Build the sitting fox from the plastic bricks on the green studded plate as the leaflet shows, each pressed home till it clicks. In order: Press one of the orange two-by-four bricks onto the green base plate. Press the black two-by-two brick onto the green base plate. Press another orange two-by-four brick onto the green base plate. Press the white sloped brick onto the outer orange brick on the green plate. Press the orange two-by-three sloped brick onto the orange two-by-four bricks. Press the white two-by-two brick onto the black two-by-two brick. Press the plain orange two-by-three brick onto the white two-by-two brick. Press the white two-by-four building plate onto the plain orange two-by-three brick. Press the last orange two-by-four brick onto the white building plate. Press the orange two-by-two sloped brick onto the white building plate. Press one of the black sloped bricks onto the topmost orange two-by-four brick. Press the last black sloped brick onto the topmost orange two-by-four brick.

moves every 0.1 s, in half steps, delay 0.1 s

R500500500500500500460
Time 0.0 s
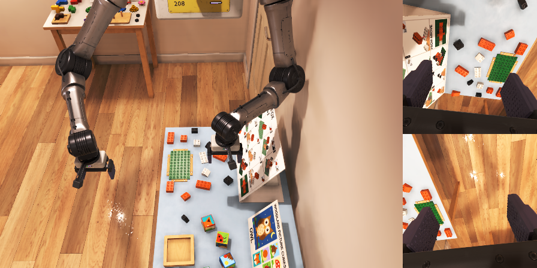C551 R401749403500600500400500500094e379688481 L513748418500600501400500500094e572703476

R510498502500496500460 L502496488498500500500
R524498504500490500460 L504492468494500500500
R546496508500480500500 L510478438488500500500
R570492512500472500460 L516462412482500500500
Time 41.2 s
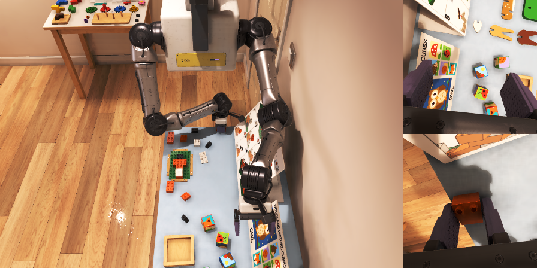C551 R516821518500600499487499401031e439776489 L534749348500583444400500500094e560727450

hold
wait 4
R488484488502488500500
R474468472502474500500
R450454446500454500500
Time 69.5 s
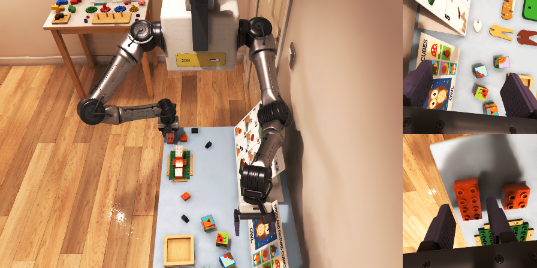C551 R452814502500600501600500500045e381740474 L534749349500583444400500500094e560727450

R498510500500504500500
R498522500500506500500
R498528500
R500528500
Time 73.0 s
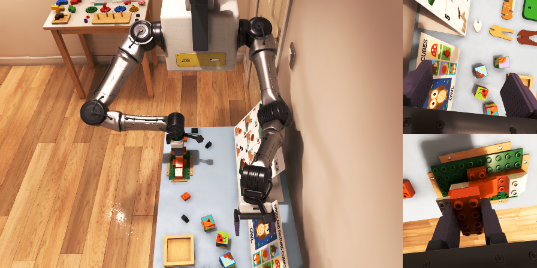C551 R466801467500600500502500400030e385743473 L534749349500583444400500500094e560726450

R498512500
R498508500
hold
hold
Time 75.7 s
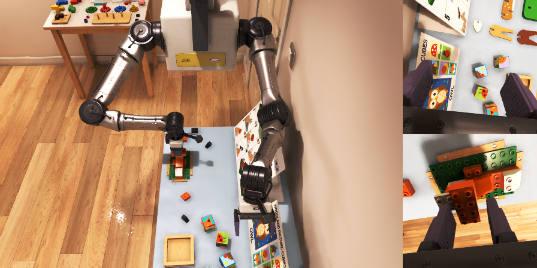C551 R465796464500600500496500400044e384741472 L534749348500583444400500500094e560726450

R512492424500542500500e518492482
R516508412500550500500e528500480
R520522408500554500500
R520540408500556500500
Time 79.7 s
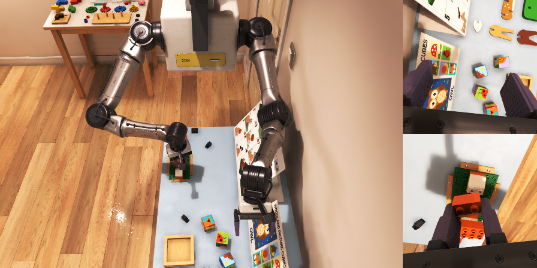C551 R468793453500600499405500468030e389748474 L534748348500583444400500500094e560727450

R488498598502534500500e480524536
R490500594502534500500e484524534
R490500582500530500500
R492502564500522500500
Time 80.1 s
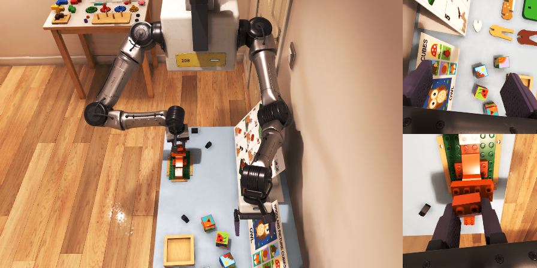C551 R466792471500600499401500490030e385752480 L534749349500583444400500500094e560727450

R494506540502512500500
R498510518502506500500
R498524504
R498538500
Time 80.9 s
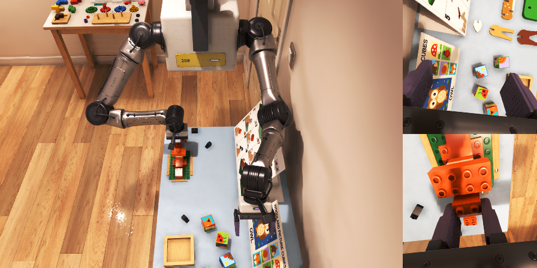C551 R465801478500600500400500498030e383758487 L534749349500583444400500500094e560727450

hold
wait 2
R502504496
R504508492
R504508494
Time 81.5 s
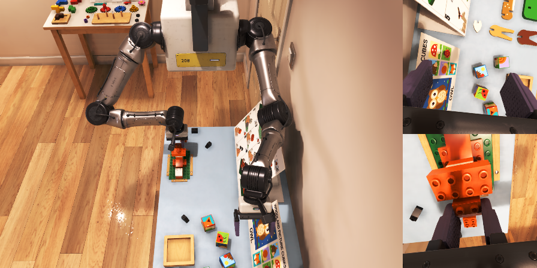C551 R465802477500600500400500498030e384758488 L534749348500583444400500500094e560727450

R502506498
R500504500
hold
hold
R498510502
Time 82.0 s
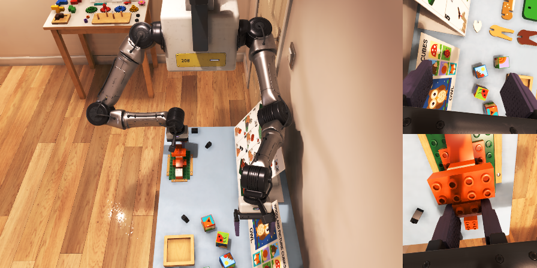C551 R465803477500600500400500498030e384758488 L534749348500583444400500500094e560727450

R498518504
hold
R498512504500500502500
hold
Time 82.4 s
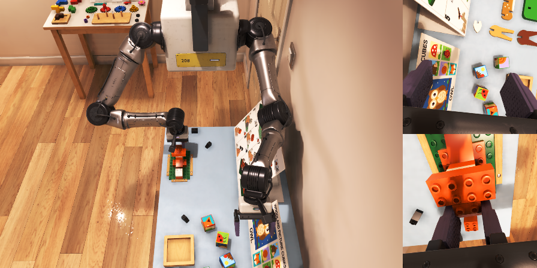C551 R465804477500600499400500498030e384758488 L534748348500583444400500500094e560727450

hold
R498506502
R498502500502500500515
R498500500502500500514
hold
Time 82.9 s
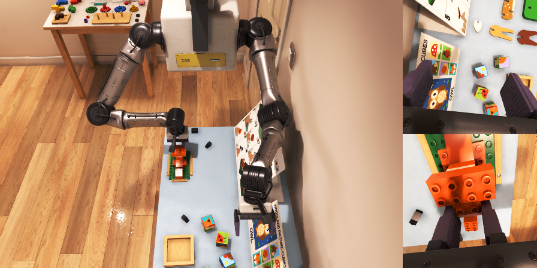C551 R465804477500600499400500498030e384758488 L534749349500583444400500500094e560727450

hold
hold
hold
hold
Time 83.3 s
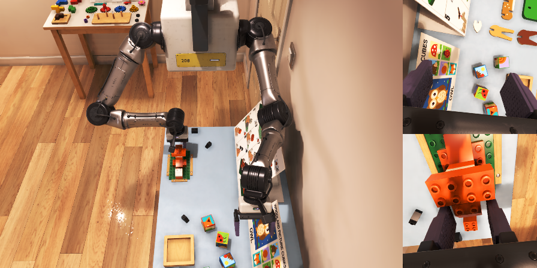C551 R465804477500600500400500498044e384758488 L534748348500583444400500500094e560727450

hold
R500486500
R502470500
R500460498
R500460496498500500484e500484482
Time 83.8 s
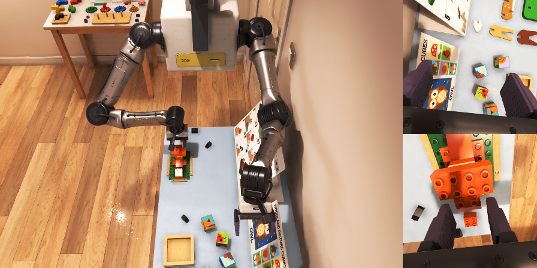C551 R465798477500600500400500498044e384757487 L534749348500583444400500500094e560727450

R500474486500498500500
R502492470500492500500
R508500440500484500500
R512502410500476500500
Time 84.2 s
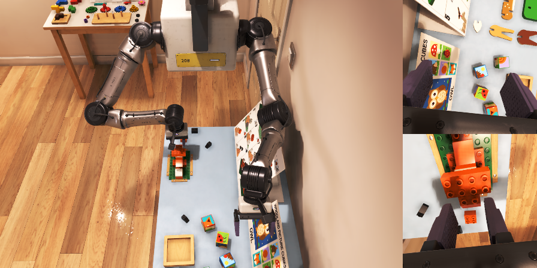C551 R466795470500600499400500492030e385754482 L534749349500583444400500500094e560727450

R514502388500472500500
R513502380500468500500
R514502382498468500500
R514502382498468500500
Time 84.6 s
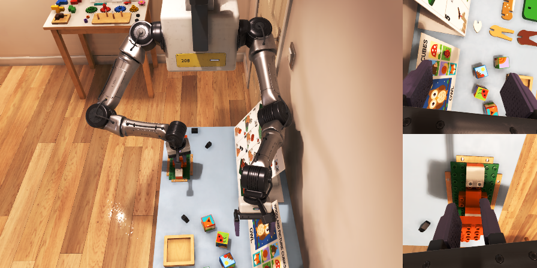C551 R468796445500600500405500470028e391748472 L534748348500583444400500500094e560727450

R513508380500468500500e544470454
R513518378500468500500e552472456
R511538380498466500500
R512558386498466500500
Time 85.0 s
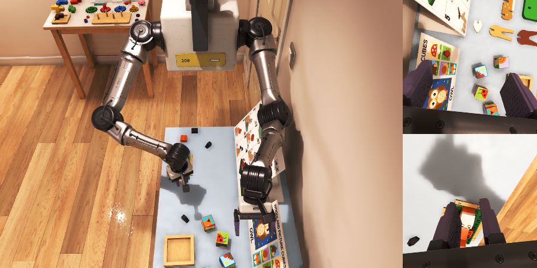C551 R471800419500600500415500448028e402743463 L534748348500583444400500500094e560727450

R512566392498470500500
R514564400498472500500
R512548424498478500500
R508530450498486500500
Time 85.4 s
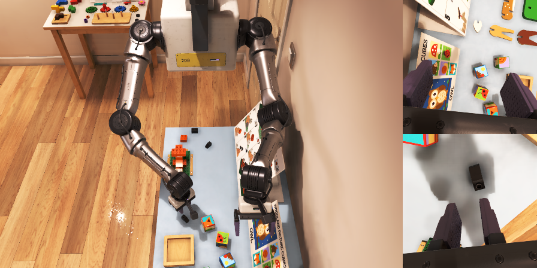C551 R473812398500600500427500432028e422743458 L534748348500583444400500500094e560727450

R502516476
hold
hold
hold
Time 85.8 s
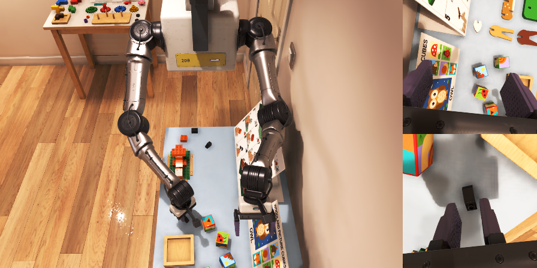C551 R474814395500600499429500430028e426743457 L534749348500583444400500500094e560727450

hold
hold
R500512498500492500500
R500522496500486500500
R502528498500488500500
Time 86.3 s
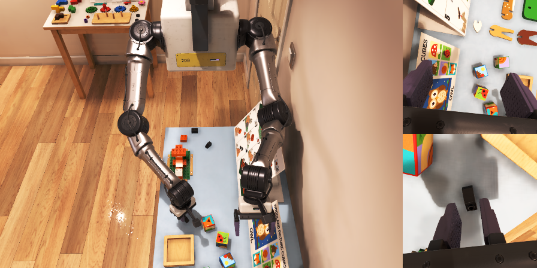C551 R473816395500600499432500427028e427744457 L534749348500583444400500500094e560727450

R504526500
R502520500
R500510498
R500504500
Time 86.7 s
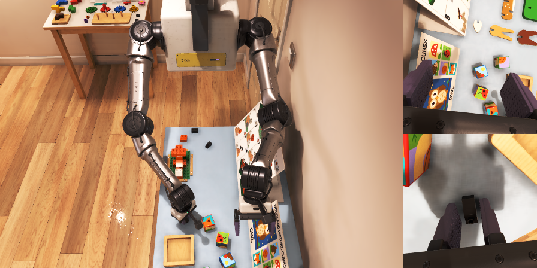C551 R474821395500600499434500425028e430745458 L534749349500583444400500500094e560727450

hold
R500500500500500500472
hold
hold
R500500500
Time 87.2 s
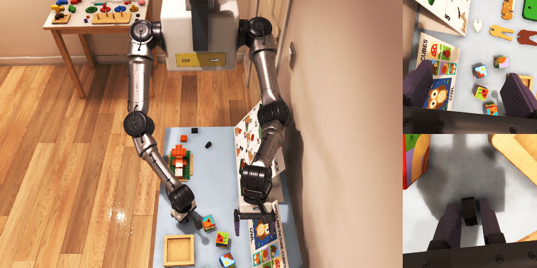C551 R474821395500600499434500425024e431745458 L534749348500583444400500500094e560727450

hold
hold
hold
hold
R498488504
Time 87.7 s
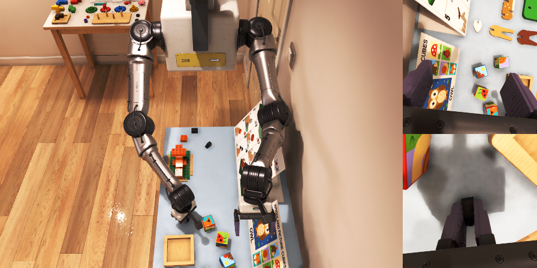C551 R474821395500600499434500425014e431745458 L534749348500583444400500500094e560727450

R496472510500502500500
R492446530500510500500e432484496
R488426552502518500500
R482414576502524500500
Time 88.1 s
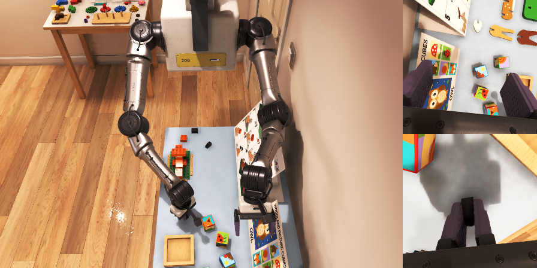C551 R473813399500600499431499428014e418743458 L534748348500583444400500500094e560727450

R478416592502530500500
R478432598502532500500
R480452600502532500500
R482476600502534500500
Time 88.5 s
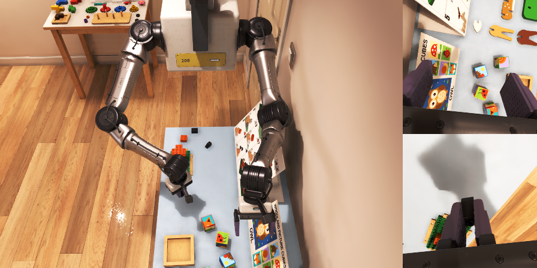C551 R469797418500600499417499445014e399742464 L534749349500583444400500500094e560727450

R482492600502534500500e446514536
R480500600502532500500e450514538
R478500600502532500500
R480502598500534500500
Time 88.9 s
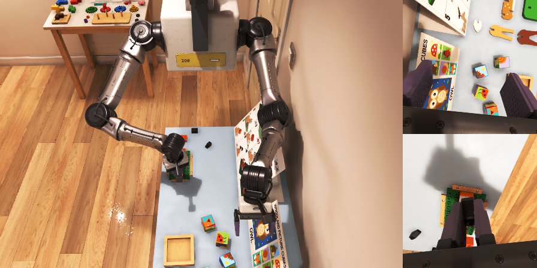C551 R465794440500600499406500466014e388745472 L534748348500583444400500500094e560726450

R482504598500534500500
R482504594502530500500
R482504584502528500500
R488506560500522500500
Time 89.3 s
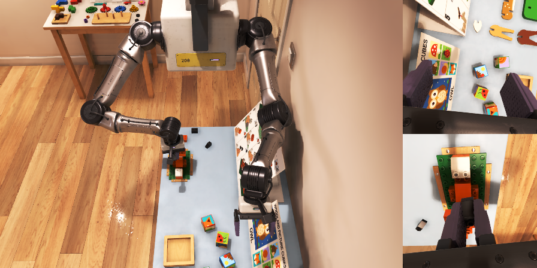C551 R461795460500600499401500489014e381750482 L534749349500583444400500500094e560726450

R492508538500514500500
R498506518
hold
R500500500
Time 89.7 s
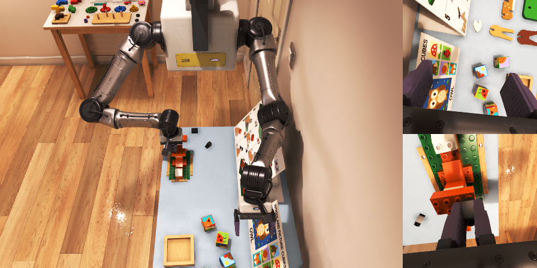C551 R459796467500600499400500498014e379752485 L534749349500583444400500500094e560726450

hold
hold
R498504498
R496510496
R498510498
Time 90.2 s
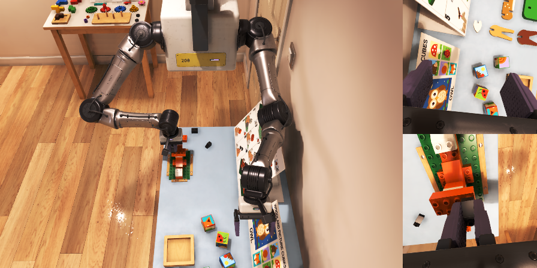C551 R459797467500600499400500498014e379752485 L534749348500583444400500500094e560727450

R500508500
hold
hold
R504504506
R508504508
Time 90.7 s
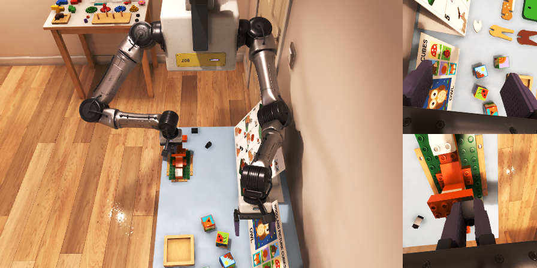C551 R459798467500600499400500498014e379752486 L534749348500583444400500500094e560727450

R506504508
R500502502
hold
hold
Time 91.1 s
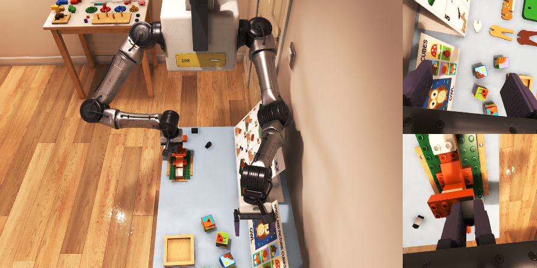C551 R460798468500600499400500498014e380752486 L534749348500583444400500500094e560727450

R500504502
R500506502
hold
R498506502
hold
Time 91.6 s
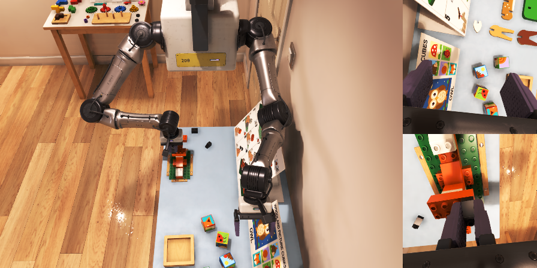C551 R459798468500600499400500498014e380753486 L534748348500583444400500500094e560727450

R500506502
hold
R500506502
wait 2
R500500500
R500500500502500500515
R500500500502500500514
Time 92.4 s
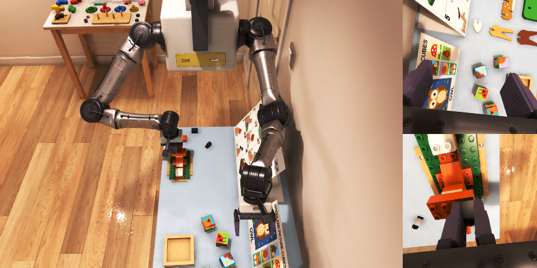C551 R459799468500600499400500498014e380753486 L534749348500583444400500500094e560727450

hold
hold
hold
hold
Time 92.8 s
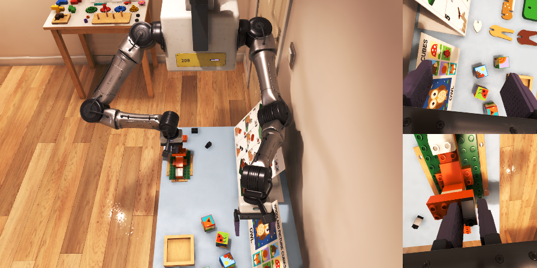C551 R459799468500600500400500498027e380753486 L534749348500583444400500500094e560727450

hold
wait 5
R498486502
R500472502
R504462504498490500500
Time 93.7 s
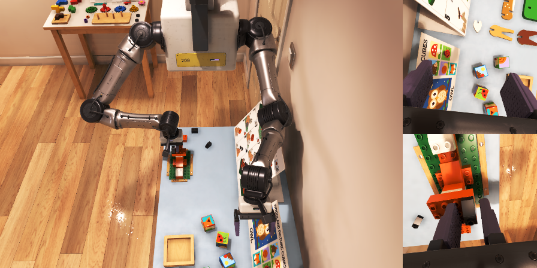C551 R459798468500600500400500498028e379752486 L534749348500583444400500500094e560727450

R514460508498476500500
R528474518500454500500
R542490524500434500500
R548498526500420500500
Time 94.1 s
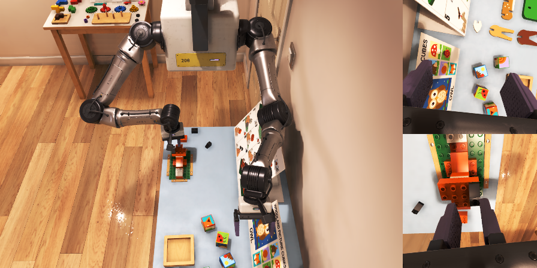C551 R464790471500600499404500473028e384750480 L534749348500583444400500500094e560727450

R548498528500416500500
R548500528502416500500e550490458
R550502530500414500500e554486456
R552504528500414500500
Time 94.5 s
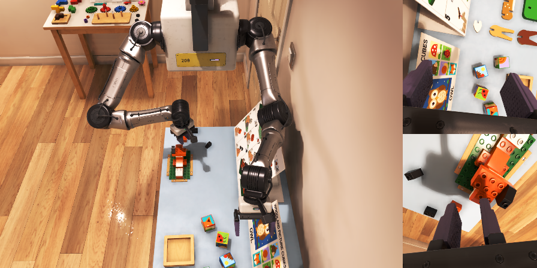C551 R473790476500600499432500427028e391749473 L534749349500583444400500500094e560727450

R550510528500416500500
R550526530500416500500
R548544530500416500500
R550558530500414500500
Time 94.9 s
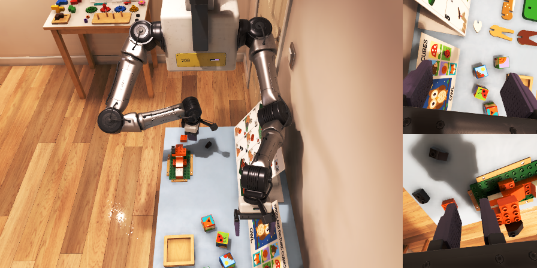C551 R485794483501600499496499400028e407748465 L534749348500583444400500500094e560726450

R550566530500414500500
R548568530500420500500
R544564526500426500500
R532548520502444500500
